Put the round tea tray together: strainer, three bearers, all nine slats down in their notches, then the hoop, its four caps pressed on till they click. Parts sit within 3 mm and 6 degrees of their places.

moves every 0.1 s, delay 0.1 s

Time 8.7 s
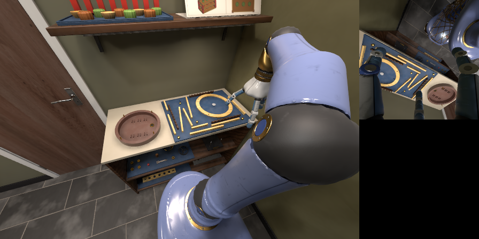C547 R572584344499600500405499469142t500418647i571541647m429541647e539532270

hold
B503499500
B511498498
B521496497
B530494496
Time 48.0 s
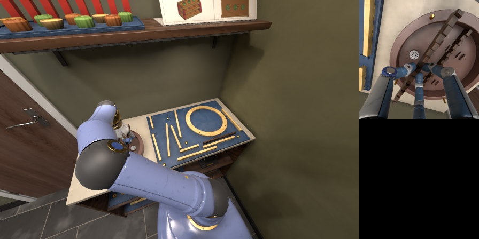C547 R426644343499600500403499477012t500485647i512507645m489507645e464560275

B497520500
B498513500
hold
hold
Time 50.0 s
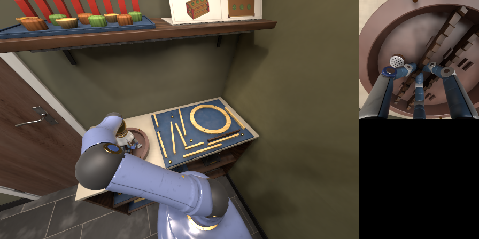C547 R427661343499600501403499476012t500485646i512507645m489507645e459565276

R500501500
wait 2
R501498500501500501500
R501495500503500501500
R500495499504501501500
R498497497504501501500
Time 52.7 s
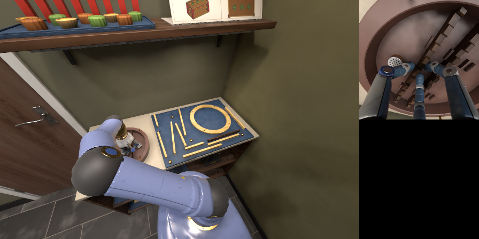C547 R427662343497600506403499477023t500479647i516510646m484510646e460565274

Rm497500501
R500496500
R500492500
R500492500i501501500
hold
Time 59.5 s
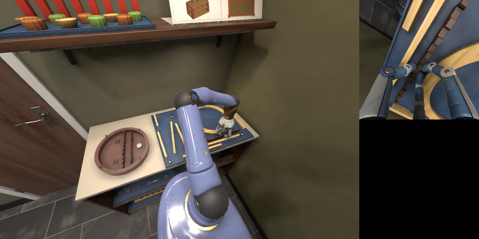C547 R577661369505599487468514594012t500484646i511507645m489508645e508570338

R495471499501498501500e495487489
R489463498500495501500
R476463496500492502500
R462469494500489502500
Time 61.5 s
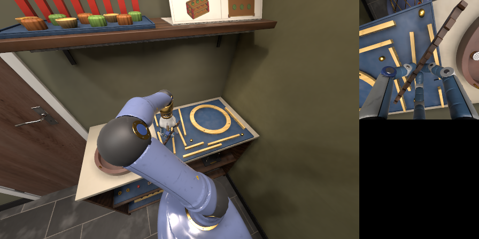C547 R482640353502600495409504540011t500484646i510507645m489507644e474550280

R446499490501487502500e492505487
R446500491501487502500e491506489
R446501490501487502500e490508491
R446500490501487502500e490509493
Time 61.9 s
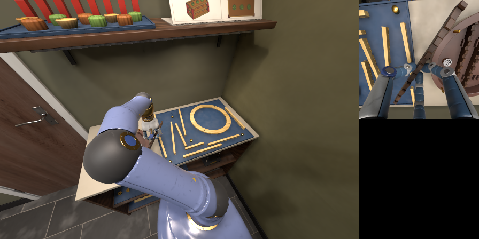C547 R459641349501600497403502523011t500484646i510507645m489507644e470553275

R446500490501487502500e489511494
R447499490501487502500e488512496
R446500490501487501500
R446500490501487501500
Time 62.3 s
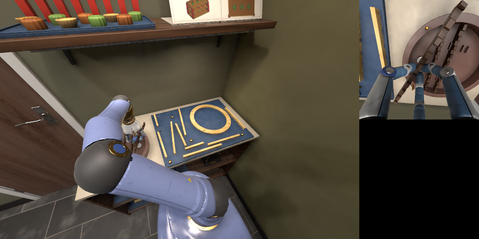C547 R436640345501600498400501504011t500484646i510507645m489507644e465558273

R446501490501487502500
R446501490501487502500e485518503
R447503490501487502500e483522505
R451506492501488502500e484522508
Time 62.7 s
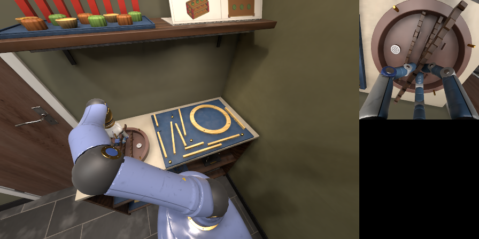C547 R414641340500600500401500485011t500484646i510507645m489507644e459566274

R467512496501492502500
R482516498500496501500
R493512500
R498506501
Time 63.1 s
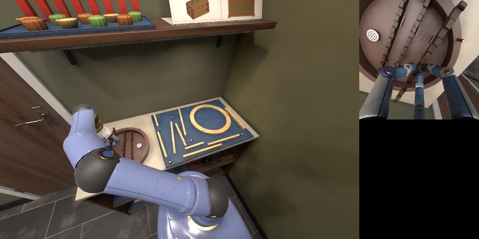C547 R404647339500600500403500477011t500484646i510507645m489507644e455572277

hold
hold
hold
R502506502
R503514504500500501500
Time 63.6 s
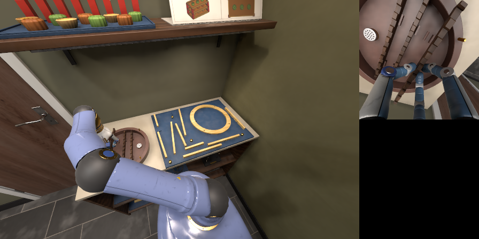C547 R404647339499600500403499477011t500484646i510507645m489507644e455573277

R502519504
R501520502
R500520501
R500519500
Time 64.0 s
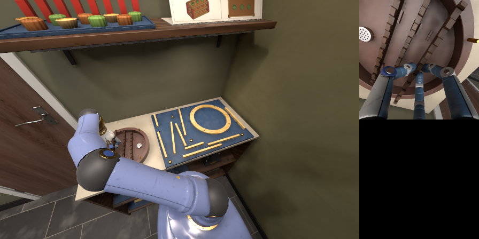C547 R404655340499600500403499477011t500484646i510507645m490507644e453575278

R500516500500499500500e495509499
R500512499
R500509500
R501505500
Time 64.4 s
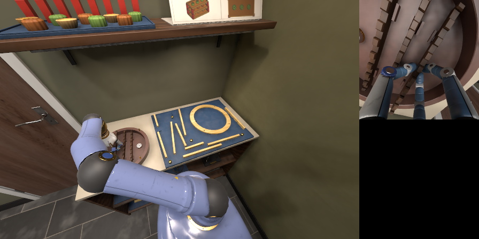C547 R404661340499600500403499476010t500485646i509507644m490507644e452578278

hold
R500500500m501499500
Ri499499500
hold
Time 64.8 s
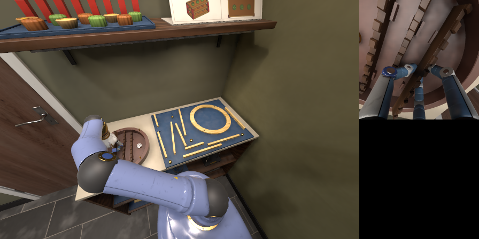C547 R404662340499600500403499477007t500487645i509506644m491505644e452578278

hold
Rt500502499
R500500500
hold
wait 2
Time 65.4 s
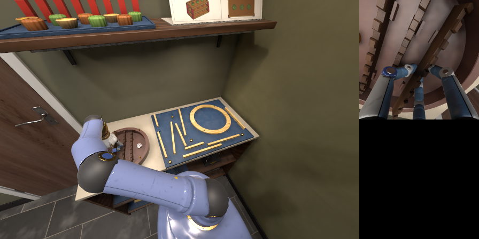C547 R404662340499600500403499477006t500488645i509506644m491505644e452578278

Rt500501500
Rt500497501i503501501m497502502
Rt500493501i508504502m493504502
Rt500492501i509505502m492505502
Rm494504502
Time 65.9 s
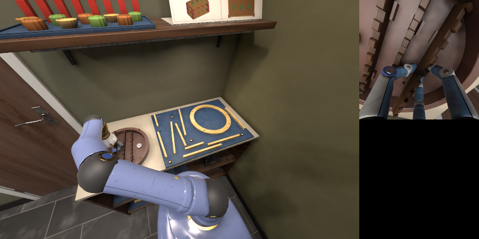C547 R404662340499600500403499477016t500483646i513508646m487508645e452578278

hold
R500498500501500500500
R500496500502500500500
R500493499504501501500
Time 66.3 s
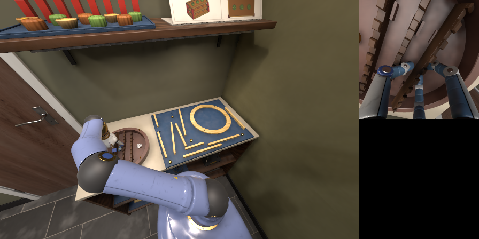C547 R404662340499600501403499476025t500479646i518511646m482510647e452578277

R501492500505501501500
R501492500505500501500
R500493500505500501500
R500495499504500501500
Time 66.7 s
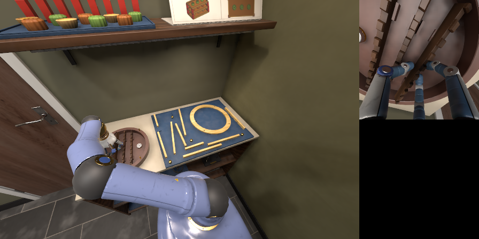C547 R404659340497600507403499477026t500479647i518511646m482510647e453575272

R500496500
R500498501501500500500
hold
hold
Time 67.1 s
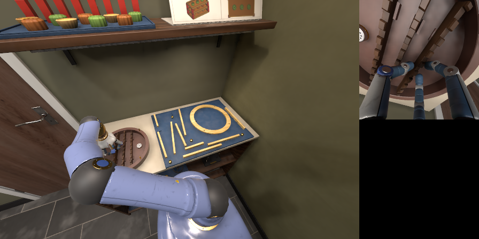C547 R404657340496599510403499477026t500479647i518511646m482510647e453575271

hold
R500501500498500499500
R501503500495500498500
R501504501494500498500
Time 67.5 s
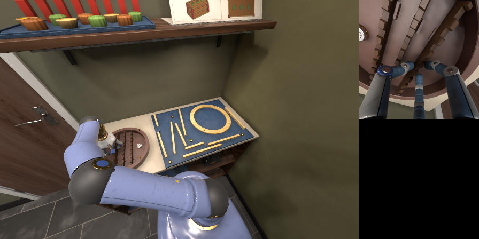C547 R404658340497600509403499477026t500479647i518511646m482510647e453575273

R501504502494500498500
R500503501496500499500
R500502501497500500500
hold
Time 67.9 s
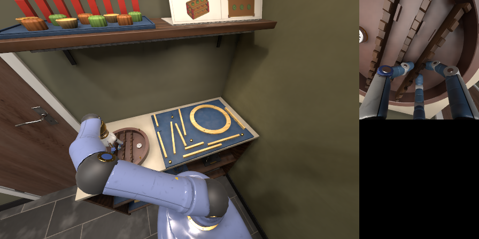C547 R404659341500600502403500477026t500479647i518511646m482510647e452577277

hold
hold
hold
Rt500505500i496497500m505497500
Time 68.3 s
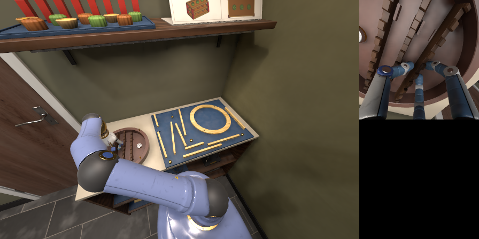C547 R404659341499600501403499477026t500479647i518511646m482510647e452577278

hold
Rt500505500i496497500
Rt500502499i497498499m504498498
Rt500504498i495497497m506496497
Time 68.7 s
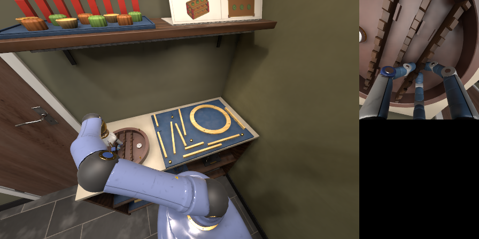C547 R404659341499600501403499477016t500483647i514508647m487508647e452577278

hold
Rt500504498i496497498
hold
Rt500505498i499498500
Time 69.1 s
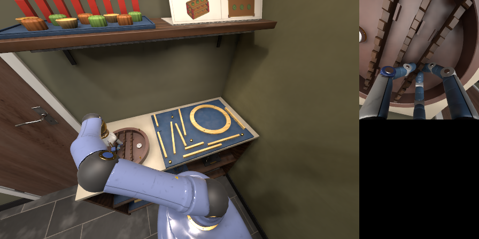C547 R404659341499600501403499477011t500484646i511507645m491507645e452577278

hold
Rm501497499
hold
hold
R499500500500499499500
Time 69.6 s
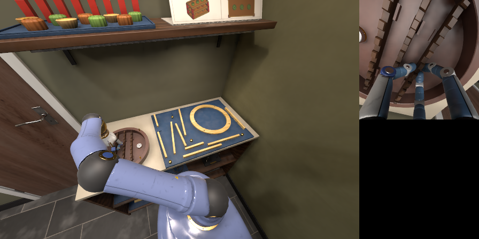C547 R404659341499600501403499477011t500484646i511507645m491507645e452577278

R499501499
R499503499
R500504500
R500504500i500497499
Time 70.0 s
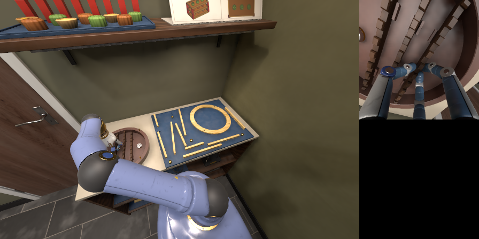C547 R404661341500600501403500476011t500484646i511507645m491507645e452578278

R500504500
R500503500
hold
Rm500496499
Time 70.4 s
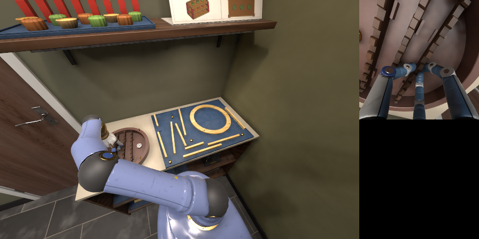C547 R404662341500600501403500476011t500484646i511507645m491507645e452579278

R500500500
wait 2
Rt500502499i500499500m500498500
Rt500501500i500500501m500501500
Rt500499500i501501500m499501500
Rt500498500i502501500m498501500
Rt500498500i503501500m497501500
Rt500497500i503501500m497501500
Rt500498500m496502500
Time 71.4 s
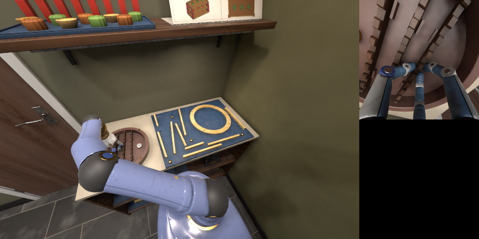C547 R404662341500600501403500476016t500481646i513508645m489508645e452579278

Ri503502501m495502501
Rt500499500i503502501m495502501
hold
R500495500i502501501
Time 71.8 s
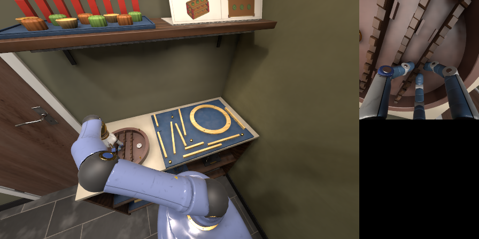C547 R404662341500600501403500476023t500480646i516510646m484510646e452579278

R500486500
R502478500499502500500e505492497
R505474499499506500500i501500500e505491495
R510478498500510500500
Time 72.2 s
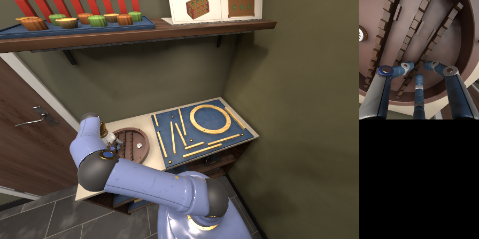C547 R404656340500600500402500478025t500479646i518510647m482511646e453576277

R516484498500515500500
R521489498500519500500
R522493497500520500500
R522494497500519500500
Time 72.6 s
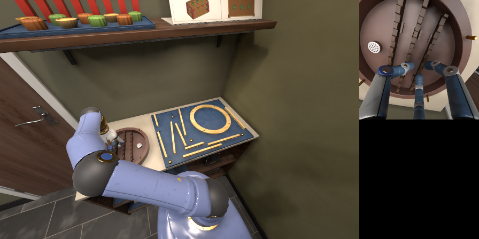C547 R411649340499600500400499501025t500479646i518510647m482511646e456570273

R523496497500519499500
R523497497500520499500e504494488
R522498497500520500500e503496488
R522499496500519500500
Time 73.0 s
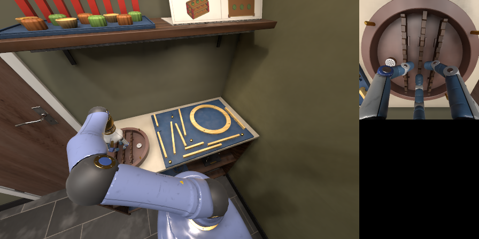C547 R421648338499600501404499529025t500479646i518510647m482511646e459566268

R522500497500519499500
R523500500500519499500
R523500503500520500500
R522500505500520500500
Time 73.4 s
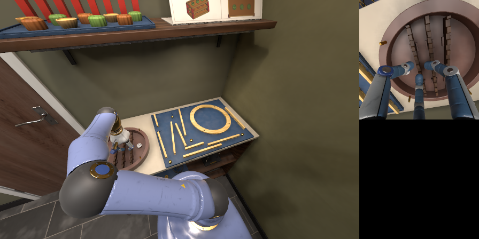C547 R430648338500600501416499554025t500479646i518510647m482511646e461564265

R521500508500519499500e498502500
R520500510499519499500e496504503
R519500513500519500500e496504506
R517500516500520500500e496505509
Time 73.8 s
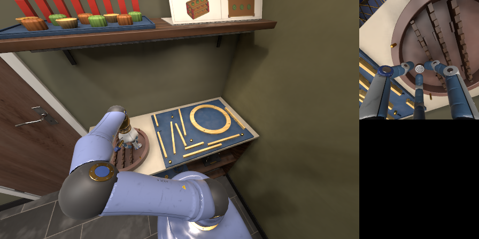C547 R439648341500600501434499575025t500479646i518510647m482511646e460565266

R515500518500520500500
R513500519500519500500
R512500520500519500500
R511500520500519500500
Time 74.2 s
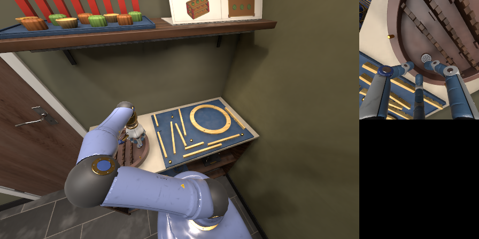C547 R445648348500600501458499591025t500479646i518510647m482511646e458567272

R510500521500519500500
R509499521501520500500e494511516
R508499521501520500500e494512516
R507500521500519500500e495511517
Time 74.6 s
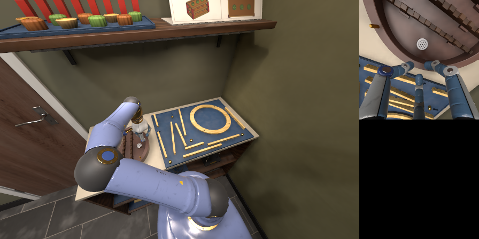C547 R449648357500600501485499599025t500479646i518510647m482511646e456571278

R507500522500519500500
R506500523500519500500
R505499522501519500500
R505499522501519500500
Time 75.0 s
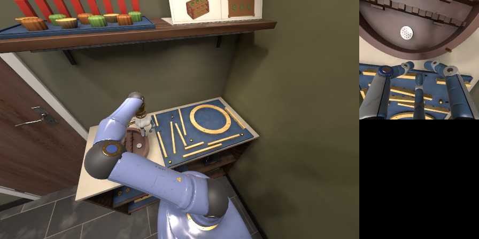C547 R452648366501600500513500599025t500479646i518510647m482511646e455575287

R504499522501519500500
R504500522500519501500e500512521
R505500522500519501500
R505501523500520500500
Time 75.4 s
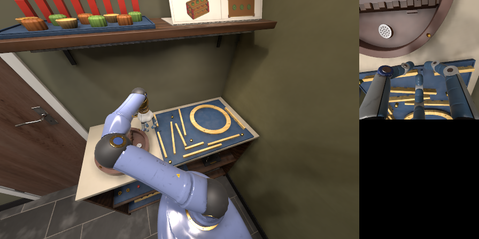C547 R454648375501600500540499592025t500479646i518510647m482511646e455579296

R505501523501520500500
R505501522501519500500
R505500522501519501500
R504501522500519501500
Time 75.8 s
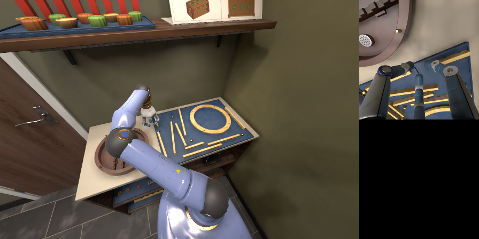C547 R456648385501600500564499577025t500479646i518510647m482511646e457583305

R505501522500520500500e506513522
R505501523501520500500
R505502522501519500500
R505503522501519501500
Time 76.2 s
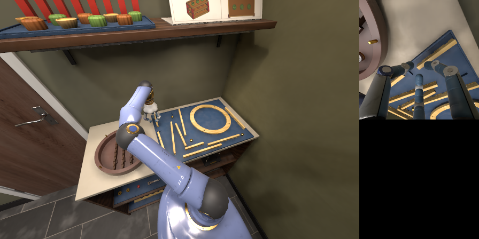C547 R457648394501600500583499555025t500479646i518510647m482511646e461588314

R504504522500519501500
R503507519500516501500
R503513513501510500500
R502514507501505500500
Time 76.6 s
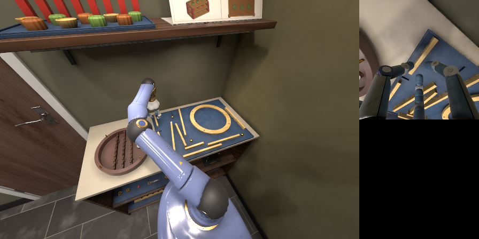C547 R459651402501600499594499534025t500479646i518510647m482511646e465592322

R500508503
hold
hold
R500500499
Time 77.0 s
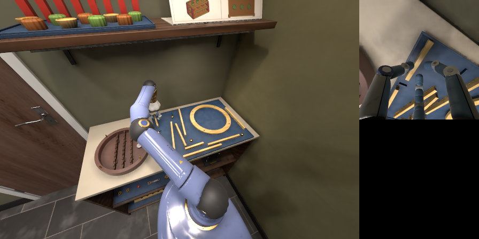C547 R459654403501600500595499531025t500479646i518510647m482511646e465593322

hold
hold
hold
R500507500m499500500
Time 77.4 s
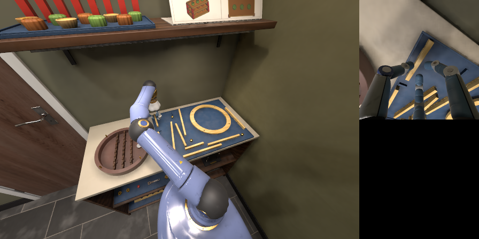C547 R459654403501600500595499531025t500479646i518510647m482511646e465593322

R500513500
R500515500e497509500
R501512500e497508500
R501507500e498505500
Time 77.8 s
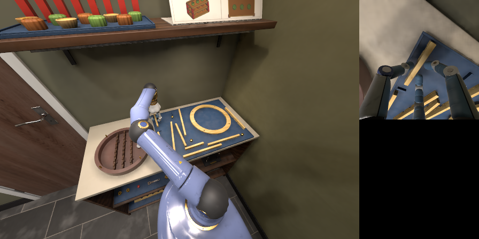C547 R459660403501600500595499531026t500479646i518510647m482511646e464596322

R500503500
hold
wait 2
Rt500504500i496498500m504498500
hold
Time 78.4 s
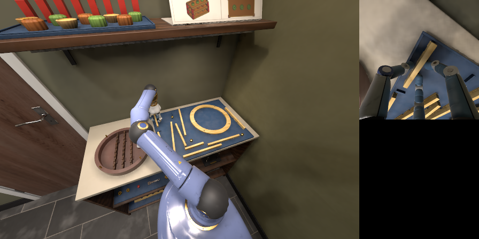C547 R459661403501600500595499531025t500480646i518510647m482510646e464596322

Rt500501500i499499500m501499500
Rt500503499i495497498m504498498
hold
Rt500504499
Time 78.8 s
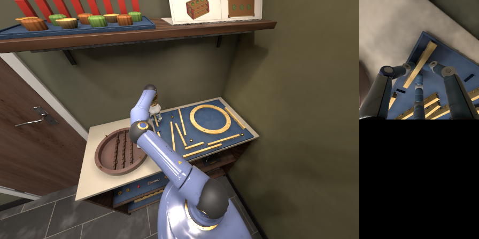C547 R459661403501600500595499531017t500483646i513508646m486509645e464596322

hold
Ri499499500m501498500
Ri499498500
R500496500
